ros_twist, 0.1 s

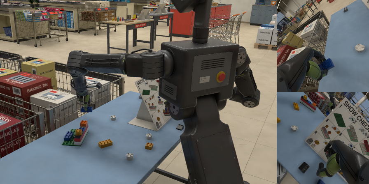R 310 -118 99, 0 0 -100, 71 71 0, 26, tips 16 18 106, 16 76 108, 6 43 74, -10 40 67, -21 39 60. L 597 307 83, 0 1 -100, -90 44 0, 25, tips 15 -27 124, 24 -67 125, 6 -68 125, -9 -40 59, -21 -40 54. Base. Camera -861 770 748, 82 -45 -35, -48 -88 2

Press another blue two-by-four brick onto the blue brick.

right_twist: {linear: {x: 0.003, y: -0.001, z: -0.001}, angular: {x: 0.00, y: 0.00, z: 0.00}}
right_gripper: {position: 0.027}
right_thumb: {thumb_x: 0.000, thumb_y: 0.000, thumb_z: 0.000}
right_index: {index_x: 0.000, index_y: 0.000, index_z: 0.000}
right_middle: {middle_x: 0.000, middle_y: 0.000, middle_z: 0.000}
right_ring: {ring_x: 0.000, ring_y: 0.000, ring_z: 0.000}
right_little: {little_x: 0.000, little_y: 0.000, little_z: 0.000}
left_twist: {linear: {x: -0.039, y: 0.039, z: 0.013}, angular: {x: 0.01, y: -0.04, z: 0.36}}
left_gripper: {position: 0.011}
left_thumb: {thumb_x: 0.000, thumb_y: 0.000, thumb_z: 0.000}
left_index: {index_x: 0.000, index_y: 0.000, index_z: 0.000}
left_middle: {middle_x: 0.000, middle_y: 0.000, middle_z: 0.000}
left_ring: {ring_x: 0.000, ring_y: 0.000, ring_z: 0.000}
left_little: {little_x: 0.000, little_y: 0.000, little_z: 0.000}
cmd_vel: {linear: {x: 0.000, y: 0.000}, angular: {z: 0.00}}
